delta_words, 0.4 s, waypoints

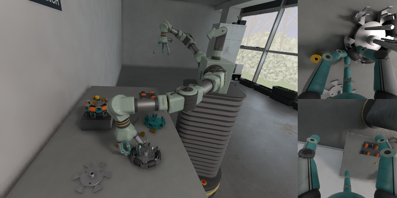R 140 147 1482, 0 100 0, -20 0 -98, 142, tips 0 -82 147, 71 41 147, -71 41 147. L -53 491 501, 20 98 3, 97 -19 -13, 17, tips 0 33 146, 7 -4 146, -7 -4 145. Base. Camera 513, 3 41 91, 100 -7 0

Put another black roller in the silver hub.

R away 1 tipaway 0 L right 1 up 1 open 8t500505500i505498500m495497500 B500500500
